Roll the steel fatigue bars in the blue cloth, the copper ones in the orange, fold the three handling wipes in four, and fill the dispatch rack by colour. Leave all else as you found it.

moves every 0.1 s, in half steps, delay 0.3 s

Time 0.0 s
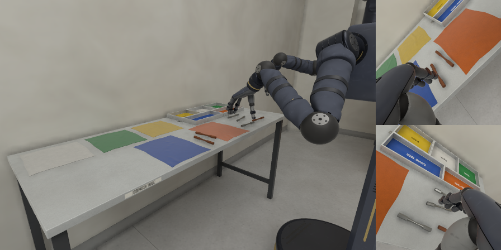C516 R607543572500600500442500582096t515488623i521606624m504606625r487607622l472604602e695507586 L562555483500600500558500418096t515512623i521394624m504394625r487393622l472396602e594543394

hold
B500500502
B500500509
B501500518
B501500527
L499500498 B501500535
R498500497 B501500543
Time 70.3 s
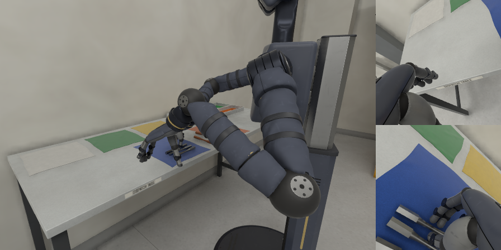C516 R486597486500600500427500568014t515533624i524561625m506561626r490540565l479540560e532530543 L480572401500600500592500460096t515512623i521394624m504394625r487393622l472396602e553561342

R510474507500496500500e502478516
R522474513500494500500
R535476524500490500500
R546478528500486500500
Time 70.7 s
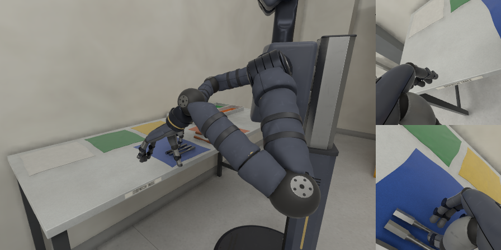C516 R486592486500600500426500568014t515533624i524561625m506561626r490540566l479539560e532528543 L480572401500600500592500460096t515512623i521394624m504394625r487393622l472396602e553561342

R547480530500486500500
R541484525499488498500
R525490514
hold
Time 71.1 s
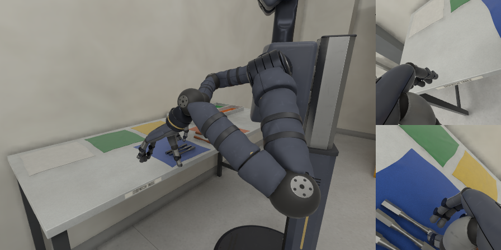C516 R493586490500600500422500562014t515533624i524561625m506561626r490540566l479539560e535524551 L480572401500600500592500460096t515512623i521394624m504394625r487393622l472396602e553561342

hold
R500500500
Rt500497500i500503500m500503500 L500500503t500497501i500503501m500503500r500503500l500502501
R507502500501498502500t500494500i500506500m500506500 L504504519500506500500t500489501i500511501m500512500r500512500l500509504
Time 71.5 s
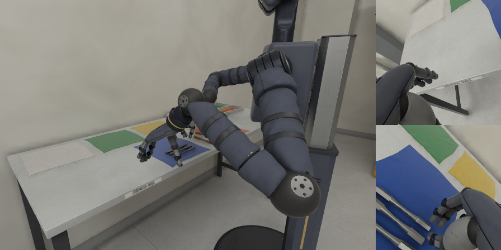C516 R499584494500600499418500558014t515533624i524561625m506561626r490540566l479539560e539522557 L480572401500600500592500460096t515512623i521394624m504394625r487393622l472396602e553561342

R515504497501496502500 L506510538500514500500t500488501i500511501m500512500r500512500
R524506495500496500500e500498500 L508516554500518500500t500488500i500512500m500512500r500512500
R526506495500496500500 L508518564501520502500t500489500i500511500m500512500r500512500l501507503
R528506494500494500500 L507518570501522502500t500488500i500511500m500512500r500512500l501514503
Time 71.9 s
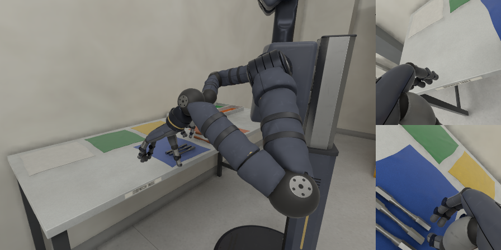C516 R499584494500600500418500557019t515530624i524564625m507564626r490540566l479539560e539523557 L480572402500600500591500459095t515508624i521399626m504398625r487398622l472399604e552561342

R530508493500494500500 L509520573501524502500t500487500i500511500m500512500r500512500l501520503
R530508493500494500500 L510520574503524500500t500489500i500511500m500512500r500512500l500515501
R530508493500494500500 L507520574503524500500t500490500i500512500m500512500r500512500l500511500
R528508491500496500500 L508522571501524502500t500491500i500512500m500512500r500512500l500503500
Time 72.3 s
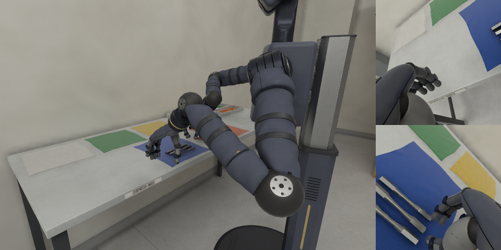C516 R505586492499600500416500554025t515527624i524567625m507567626r490540566l479539560e539523557 L482576416500600500584500445063t515493625i521414626m504414625r488414622l473410608e545562343

R527508493501496502500 L507524567500524500500t500491500i500506500m500505500r500505500l500504500
R524510492501496502500 L507522560501522502500t500497500i500505500m500504500r500504500l500503500
R521510492500496500500 L506522552503518500500t500496500i500502500
R518512491e496506491 L506526545503514500500t500497499i500504499m500503499
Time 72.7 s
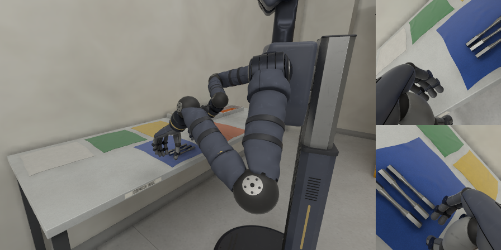C516 R511587491499600500414499551025t515527624i524567625m507567626r490540566l479539560e540525557 L483581432499600500572501431036t515480625i521429626m504429625r488429622l473427609e536565350

R514516489501498502500 L504528539503514500500t500498500i500501500m500501500
R511518492 L503530535503512500500
R512518493501498502500 L503530530501512502500i500499500
R511516494 L503526528501510502500
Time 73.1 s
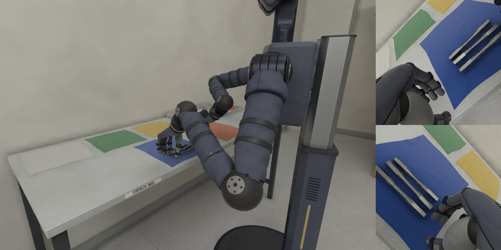C516 R516590489499600500413499549025t515527624i524567625m507567626r490540566l479539560e540527556 L485586443499600501562502421026t515474624i521434625m504433625r488433622l473430609e531570357

R508514494 L502522523501508502500
R505508496 L502514513
hold
hold
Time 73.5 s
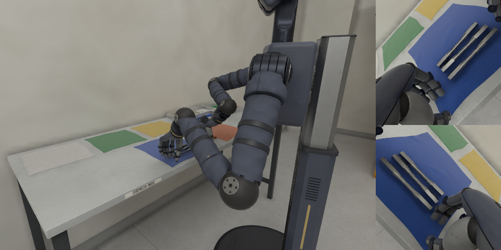C516 R518593488497600501412497547025t515527624i524567625m507567626r490540566l479539560e539530554 L485593450498600502555503416025t515474625i521434625m504433625r488433622l473430609e531572361

hold
R500504500 L500502500
R498508501 L498506501
R498510501 L498510501
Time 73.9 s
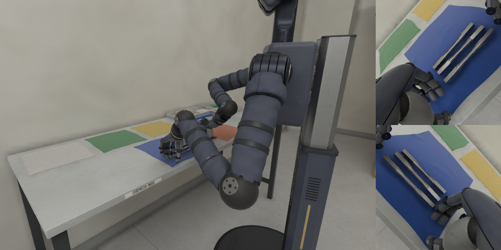C516 R519595487497600501412497547025t515527624i524567625m507567626r490540566l479539560e539531553 L485595452498600503553503415025t515474625i521434625m504433625r488433622l473430609e531573362

R500510500 L498512501
R500510500 L500510500
R500508500 L500508500
hold
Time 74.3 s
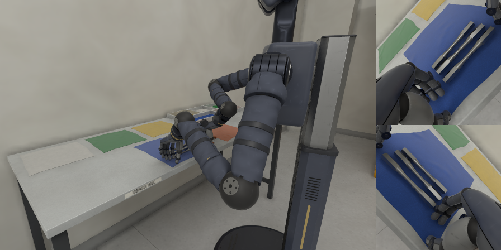C516 R518596487497600501412497548025t515527624i524567625m507567626r490540566l479539560e539532553 L485596452498600503553503415025t515474625i521434625m504433625r488433622l473430609e532573362

R500504500
R498504501 L498504501
hold
Rt500505500i500495500m500495500 Lt500495500i500503500m500504500r500504500l500504500
Rm500494500 L498504501i500504500m500505500r500505500l500505500
R497504502t500505500i500494500m500494500 L498504504t500494500i500504500m500505500r500505500l500505500
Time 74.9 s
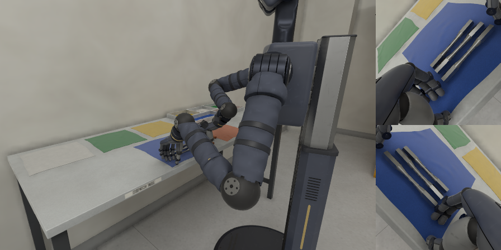C516 R518597487497600501412497547025t515527624i524567625m507567626r490540566l479539560e540533553 L485597452498600503553503415025t515474624i521434625m504433625r488433622l473430609e532573362

R494504505t500504500i500494500m500494500 L496504505t500495500i500504500m500505500r500505500l500506500
R492504506t500504500i500494500m500494500 L496504505t500495500i500504500m500505500r500505500l500506500
R494504505t500504500i500494499m500494499 L498504507t500494500i500504500m500505500r500505500l500506500
R494504505t500504500i500494499m500494499 L496504508t500494500i500505500m500506500r500505500l500506500
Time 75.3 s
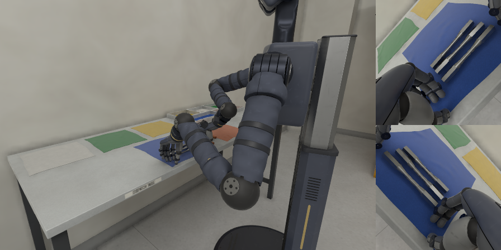C516 R518597487497600501412497547015t515531624i524561626m507561626r490540566l479539560e540533554 L485597453498600502553503415017t515469625i521438625m504438625r488438622l472435609e532573362

Rt500504500i500495500m500494500 Lt500494500i500505500m500506500r500505500l500506500
R495502504t500504500i500496500m500495500 L496504505t500493499i500505500m500506499r500506500l500506500
R495502504t500504500i500496500m500495500 Lt500493499i500505500m500506499r500506500l500506500
Rt500505500i500495499m500495500 L497504502t501492499i500505500m500505500r500506500l501505500
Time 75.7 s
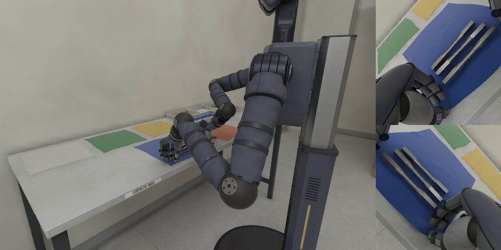C516 R517597488497600501412497547003t515536624i524554625m507553625r490540566l479539560e540532554 L484597454498600502553503415006t515464625i521443625m504445626r487444622l472443610e531574364

R498504501t500506499 Li500505499m500504500
R498504501t501506498i499498499m499496498 Lt500494500i500506499
Rt501514495i498496498m499493496r500501498l500500498 Lt500494499i500503499
Rt502520493i497493498m498490495r500500497 Lt501489496i499506498m500503498
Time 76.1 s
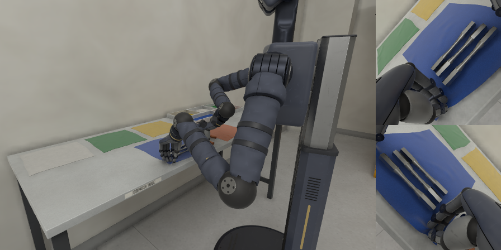C516 R516597488497600501412497547000t515537625i524549625m507550626r490540566l479539560e540532555 L484597454498600503553503415000t515459625i521448626m504451626r487451622l472450610e531574364

Rt502521492i498492497m498489494l500500497 Lt502480493i498512496m500505498r500501500
Ri498492497r500500497 Lt502479492i498513495m501506497
Rr500500497l501500498 Li499513495
Rm503491495r500500497l501501498
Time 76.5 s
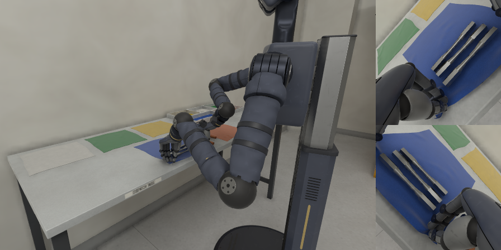C516 R516597488497600501412497547000t514538625i523548625m506549626r490540564l479540558e540532555 L484597454498600503553503415000t514457625i521449626m504453625r487453622l473451610e531574364

Rt502515494r500500497l501501498
Rl500500498
Rr500501497l500500498
Rl500500498
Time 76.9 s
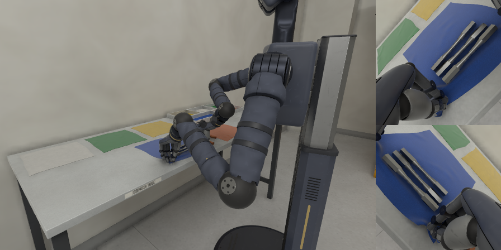C516 R516597488497600501412497547000t514543623i524546624m503548626r490540561l479540555e540532555 L484597454498600503553503415000t514455625i522449626m505454625r487453622l473451610e531574364

R501502502l500501498 L498500501
R500496503499500498500r499501499e498488504 L497494502498500497500
R496490505499500496500r499501499l500501499 L495488504
R495484506498500494500 L495484504495500496500
R496482505495500494500r500501499l500501499 L497482502493500498500
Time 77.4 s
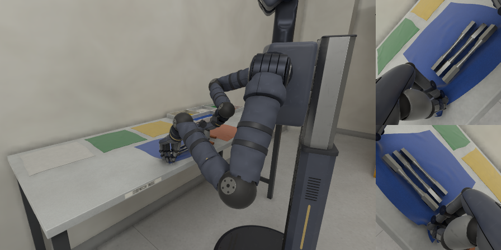C516 R516597488497600501412497547000t515543623i524547625m503549626r491541557l479541552e540532555 L484597454498600503553503415000t515455625i522449626m505454625r487453622l473451610e531574364

R496482505495500494500r500502499 L497482502495500496500
R495482504496500495500 L496484505495500496500t500501500i499501500m499496501r500496500l500497500
R495486504499500496500 L495486504495500496500t500502499m499496500l500496500
R497490502499500496500 L497490502
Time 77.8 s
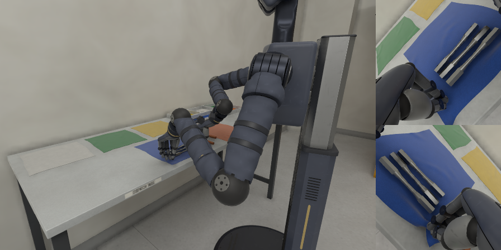C516 R516594489501600499412501547000t514543623i524547625m503548626r490542556l478542551e541529557 L483594455500600499553499415000t515455625i522449626m505454625r487453622l473451610e526574367

Lt500500499
Lt501489496i499508497m500501499
Lt502485495i499509496m501503499
Lt502485495
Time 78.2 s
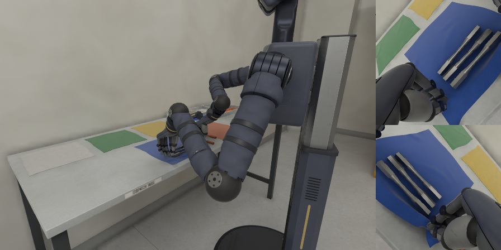C516 R515591490505600498412505547000t514543623i524547625m503548626r490543556l478542551e541526558 L482591455503600496553495415000t515457624i522448626m504451625r487450622l473447610e523573370

hold
Lt502488496
Lt502489496m500503498
Lt502490496i498508497
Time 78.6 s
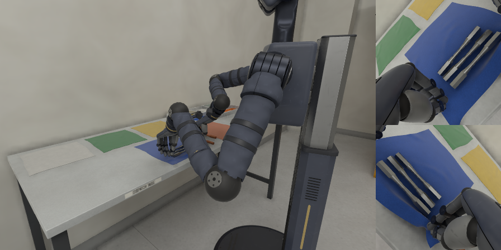C516 R515591490505600498412505547000t514544623i524547625m503548626r490543556l478542551e541526558 L482591455503600496553495415000t514455624i522448626m504450625r487449622l473447610e523573370

hold
Lt502489496
Lt502488495i499510496
hold
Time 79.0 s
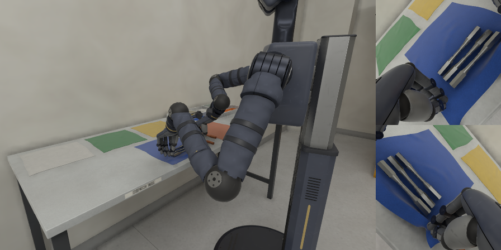C516 R515591490505600498412505547000t514544623i524547625m503548626r490543556l478542551e541526558 L482591455503600496553495415000t514455624i522448626m504450625r487449622l473447610e523573370

hold
Lt502487495
hold
hold
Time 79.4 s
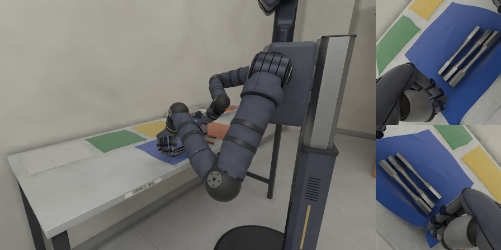C516 R515591490505600498412505547000t514544623i524547625m503548626r490543556l478542551e541526558 L482591455503600496553495415000t514455624i521448626m504450625r487449622l473447610e523573370

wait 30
L502502499501500502500t502490496i500508497m500502499r500498500l499499500
L502504499504500502500t502501499i500498499m500493500r500492500l499494500e515506497
L502504499505500504500t501516501i500488501m500481503r500484501l499484500
L503506498506500505500t501521501i500487500m500478503r500481500l499483500
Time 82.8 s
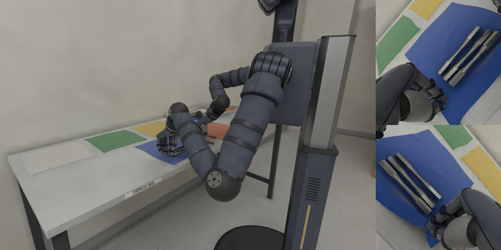C516 R515591490505600498412505547000t514544623i524547625m503548626r490543556l478542551e541526558 L482591455503600496553495415000t514455624i521448626m504450625r487449622l473447610e523573370

L500506497505500504500t500520501i500485500m500487500r500488499l501487500
L500508497504500502500t500511500m500495498r500494499l501493499
L502510499
L500510500
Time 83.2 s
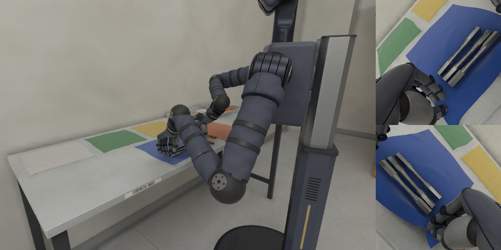C516 R515591490505600498412505547000t514544623i524547625m503548626r490543556l478542551e541526558 L482592455500600500553500415015t515466624i521439626m504434627r487435623l471433610e526574368

L501512502
L501514502
L500512500
L500512500
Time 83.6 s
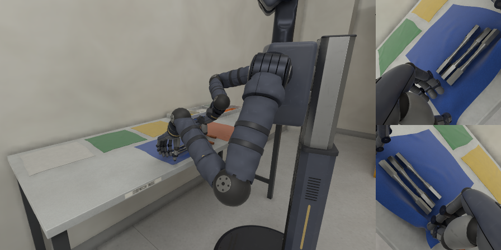C516 R515591490505600498412505547000t514544623i524547625m503548626r490543556l478542551e541526558 L482594455499600501553502415033t515477624i521430626m504429625r487429621l472427609e528574367

L502512499
L502508499
L500506500
hold
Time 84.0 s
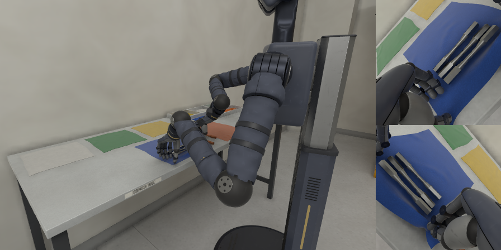C516 R515591490505600498412505547000t514544623i524547625m503548626r490543556l478542551e541526558 L482597455499600501553502415033t515477624i521429626m504429625r487429621l472426609e529575367

R500500500
hold
Lt500496500i500505500m500504500r500504500l500505500
Lt500495500i500506500m500505500r500505500l500506500
L498506501i500506500m500505500r500505500
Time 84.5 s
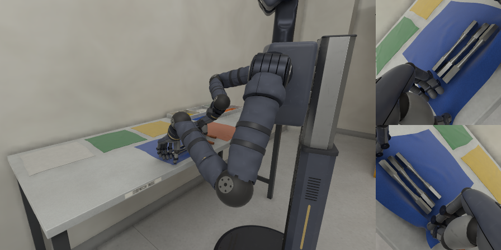C516 R515591490505600498412505547000t514544623i524547625m503548626r490543556l478542551e541526558 L482597455499600501553502415033t515477624i521430626m504429625r487429621l472426609e529575367

L497506502t500495500i500506500m500505500r500505500l500505500
L495506504i500506500m500505500r500505500l500505500
L496506505t500495500i500506500m500505500r500505500l500505500
L498506504t500495500i500506500m500505500r500505500l500505500
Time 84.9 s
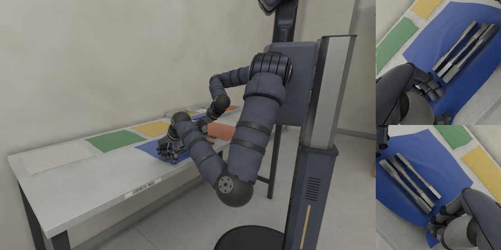C516 R515591490505600498412505547000t514544623i524547625m503548626r490543556l478542551e541526558 L482597455499600501553501415026t515475624i521435626m504433625r487434621l472432609e529575367

Lt501495500i500507500m500505500r500505500l500504500
L498506501t501494500i500507500m500505500r500505500l501504500
L498506501t501494500i500507499m500506500r500505500l501505500
Lt500494500i500508499m500506500r500505500
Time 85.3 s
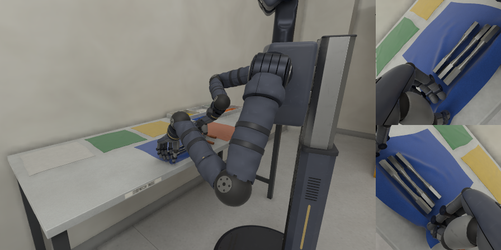C516 R515591490505600498412505547000t514544623i524547625m503548626r490543556l478542551e541526558 L482597456499600501553502415016t514472625i521441626m504439626r487440622l472438609e529575368

L500506500t500494500m500506500r500505500l500504500
Lt500493500m500506500r500505500l500504500
Lt500492500i499503499m500506500r500505500l500504500
Lt500490499r500504500l500505500
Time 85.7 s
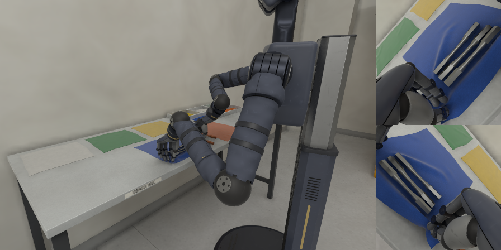C516 R515591490505600498412505547000t514544623i524547625m503548626r490543556l478542551e541526558 L481597457499600502553502415004t515466625i522448626m504446626r487446622l473443609e528575368

Lt500489498l500504500
Lt501490497i500503499m500503498
Lt501484494i499507497m500504497
Lt502478492i499511496m501506497
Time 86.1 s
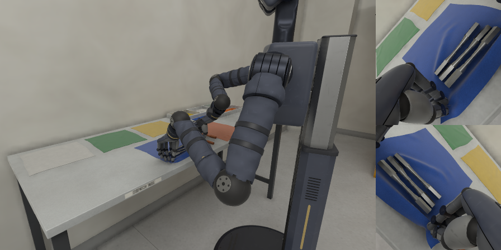C516 R515591490505600498412505547000t514544623i524547625m503548626r490543556l478542551e541526558 L482597457499600501553502415000t515464626i521451625m504452627r487452622l472448609e528575368

Lt502477491i498511495m501506497
hold
L499504498
L497500500499500498500
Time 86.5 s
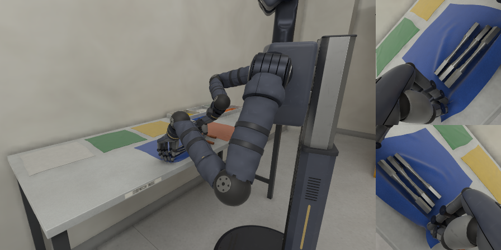C516 R515591490505600498412505547000t514544623i524547625m503548626r490543556l478542551e541526558 L481597457499600501553502415000t515461625i522451625m504452626r487453622l472451609e528575368

L497492500496500498500
L496486501495500496500i501513495
L497482502495500496500
L497480502496500498500
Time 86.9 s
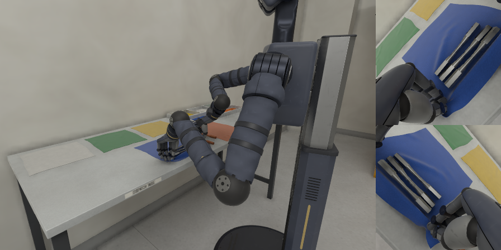C516 R515591490505600498412505547000t514544623i524547625m503548626r490543556l478542551e541526558 L481597457500600501553501415000t514460625i519449626m504452626r487453622l472451609e528575368

L497480502496500498500
L497484502496500498500
L498490501
Lt501503501i498500500m500496500r500496500l500498500
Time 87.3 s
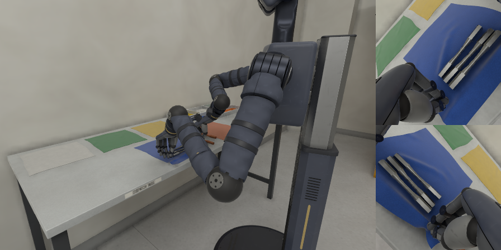C516 R515591490505600498412505547000t514544623i524547625m503548626r490543556l478542551e541526558 L481593457502600497553497415000t514454623i523451625m504454625r487453622l472451609e524574371

Li498499500l500496500
hold
Lt501494498i499505498m500500499r500499500
Lt502491497i499505498m500501499
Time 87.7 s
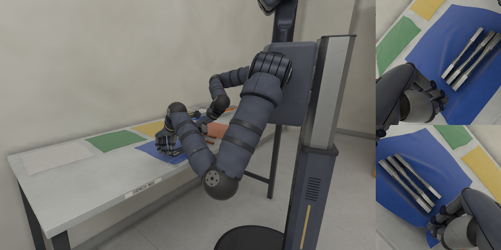C516 R515591490505600498412505547000t514544623i524547625m503548626r490543556l478542551e541526558 L480591457502600496553495415000t514455624i522449626m504452625r487451622l472450609e522574372

hold
Lt503493498
Lt503492498
hold
Lt503493498
Lt503495498i500502499
hold
Lt503494498
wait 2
R498498501499500498500 L505494496501500502500t503495498i500499500m500500499r500499500l500499500
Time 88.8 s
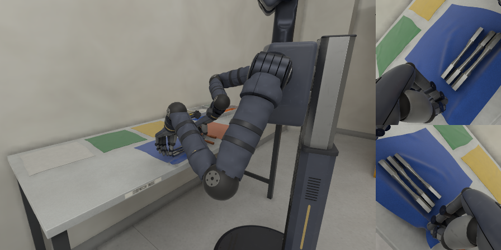C516 R515591490505600498412505547000t514544623i524547625m503548626r490543556l478542551e541526558 L480591457502600496553495415000t513457624i521451625m504450625r487449622l472447609e522574372

R498496504 L511490492504500502500t502504500i500493501m500492501r500492501l499492501
R496494505498500497500 L513488488507500502500t502518501i500481501m499481501r500486501l499482501
R495492504498500497500 L514488485508500504500t502524501i500479500m499477501r500476500l500482501
R494492505498500497500 L515490484506500505500t501521500i500479499m501484499l501483499
R493494508496500495500 L517494485505500504500i500487499m501490499
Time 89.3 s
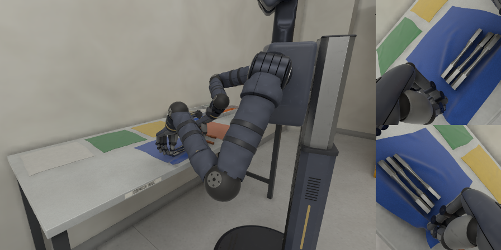C516 R515590491506600497412507547000t514544623i524547625m503548626r490543556l478542551e542526559 L482590456501600498553497415000t513459624i521449626m504446625r487445622l472442610e523574371

R492494509497500492500 L517496485505500504500l501494499
R490494510497500492500 L517500485504500502500
R488494511496500491500 L518502487504500502500
R487492512496500491500 L516500488
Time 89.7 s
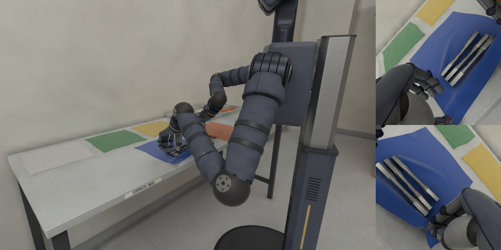C516 R513589492509599495412511547000t514544623i524547625m503548626r490543556l478542551e543524561 L485588453498600503553503415041t515481624i521425626m504425625r487424622l472423609e527573365

R487492512494500492500e508484511 L514500489
R488494511495500494500e506486508 L513500490501500502500
hold
L503500498
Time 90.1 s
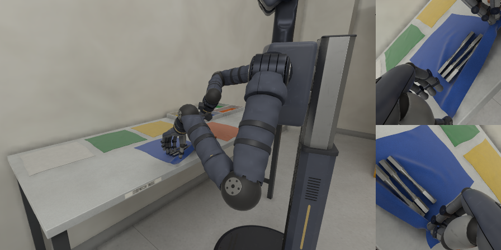C516 R511587494516598492413518547000t514544623i524547625m503548626r490543556l478542551e545522564 L488588450497600505553506415044t515483624i521424626m504424625r487423622l473421609e532572360

hold
hold
hold
R500500500
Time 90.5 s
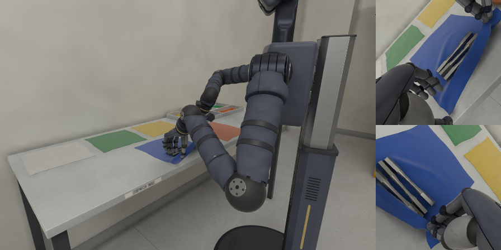C516 R510587495518598490414521546000t514544623i524547625m503548626r490543556l478542551e545520565 L490588449496600506553507415044t515483624i521424626m504424625r487423622l473421609e534571358

hold
hold
hold
hold
